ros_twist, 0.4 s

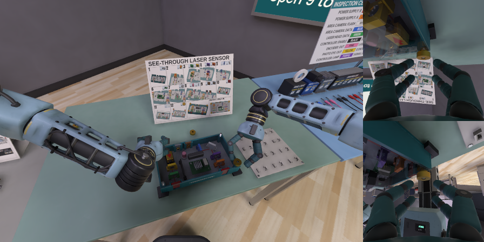R 373 -201 97, -68 37 -63, -48 -88 0, 37, tips 19 -26 131, 19 26 131, -19 26 131, -19 -26 131. L 442 97 96, 77 -3 -63, 4 100 0, 36, tips 19 26 131, 19 -26 131, -19 -26 131, -19 26 131. Base. Head 0 47. Camera 134 -1 549, 68 0 -73, 0 -100 0

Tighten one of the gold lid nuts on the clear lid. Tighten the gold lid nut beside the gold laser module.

right_twist: {linear: {x: 0.001, y: 0.000, z: -0.002}, angular: {x: 0.02, y: 0.03, z: -0.05}}
right_gripper: {position: 0.036}
right_thumb: {thumb_x: 0.000, thumb_y: 0.000, thumb_z: 0.000}
right_index: {index_x: 0.000, index_y: 0.000, index_z: 0.000}
right_middle: {middle_x: 0.000, middle_y: 0.000, middle_z: 0.000}
right_ring: {ring_x: 0.000, ring_y: 0.000, ring_z: 0.000}
left_twist: {linear: {x: 0.001, y: -0.001, z: -0.002}, angular: {x: 0.00, y: -0.05, z: -0.02}}
left_gripper: {position: 0.036}
left_thumb: {thumb_x: 0.000, thumb_y: 0.000, thumb_z: 0.000}
left_index: {index_x: 0.000, index_y: 0.000, index_z: 0.000}
left_middle: {middle_x: 0.000, middle_y: 0.000, middle_z: 0.000}
left_ring: {ring_x: 0.000, ring_y: 0.000, ring_z: 0.000}
cmd_vel: {linear: {x: 0.000, y: 0.000}, angular: {z: 0.000}}
head: {pan: 0.00, tilt: 0.00}
